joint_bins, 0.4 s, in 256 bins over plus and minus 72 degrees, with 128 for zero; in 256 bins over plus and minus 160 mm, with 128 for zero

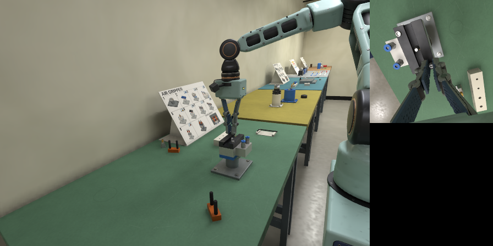R joints 86 50 88 113 -53 74 -67, 412 -177 143, 0 0 -100, 100 -4 0, 9. Torso joints 356. Base. Camera 115 488 400, 58 -76 -30, -80 -59 -8

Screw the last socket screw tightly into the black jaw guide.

125 110 114 128 144 114 201 0 128 128 128 128
